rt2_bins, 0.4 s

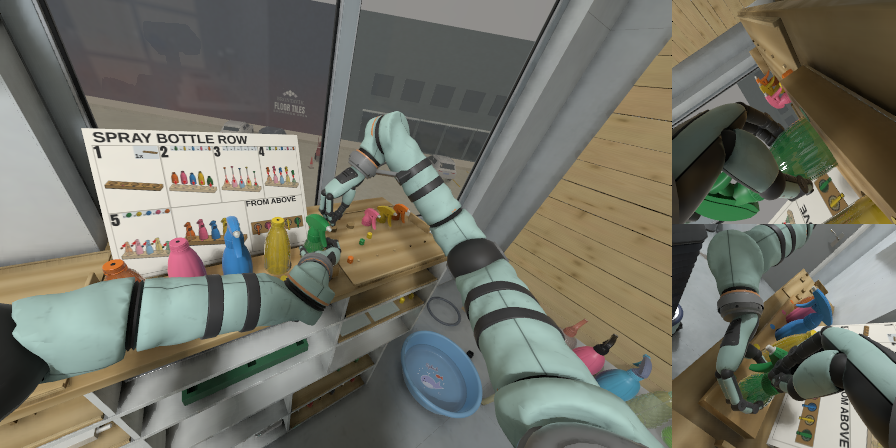R 562 -287 156, 1 0 -100, 5 100 0, 0, tips 12 41 102, 18 44 105, 4 39 104. L 586 -261 70, 96 -3 -29, 3 100 1, 43, tips 12 -9 104, 17 -67 105, 3 -61 104. Base. Head -31 19. Camera 226 -51 415, 68 -49 -55, -50 -85 15

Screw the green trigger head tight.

0 127 128 145 127 128 132 255 127 109 135 129 143 134 127 142 131 128 128 128 128 128 128 167 128 128 128 128 128 128 128 128 128 128 128 128 128 128
